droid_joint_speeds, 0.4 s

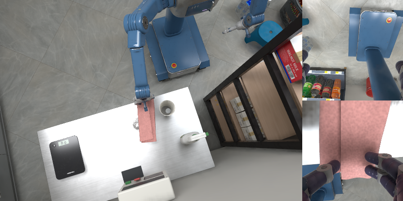R joints 139 33 75 -28 -61 83, 582 -461 44, 1 -1 -100, -4 -100 0, 36, tips 0 -27 145, 12 26 146, -12 26 146. L joints 168 0 140 0 -41 90, 307 224 34, -24 0 -97, 0 -100 0, 126, tips 0 75 145, 12 -74 147, -12 -74 147. Torso joints 663. Camera 832 -490 1396, -17 5 -98, 29 96 0

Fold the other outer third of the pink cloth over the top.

[-0.30, -0.19, -0.59, 0.30, 0.03, 0.09, 0.91, 0.000, 0.026, -0.006, 0.000, -0.020, -0.004, 0.000, -0.020, -0.004, 0.00, -0.02, 0.00, 0.03, 0.00, -0.02, 0.00, 0.000, 0.000, 0.000, 0.000, 0.000, 0.000, 0.000, 0.000, 0.000, 0.000]
